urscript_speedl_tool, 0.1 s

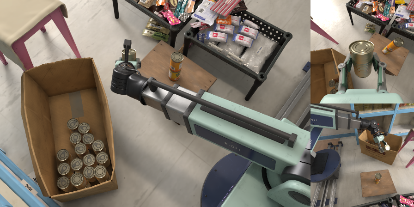R -70 1059 633, 3 70 71, 100 0 -4, 51. Base. Camera 1484, 2 92 40, 100 -3 0

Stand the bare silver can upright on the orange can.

speedl(in_tool([0.068, 0.151, 0.066, -0.20, 0.52, 0.07]), a=5)
rq_move(144)
set_base([0.000, 0.000, 0.00])
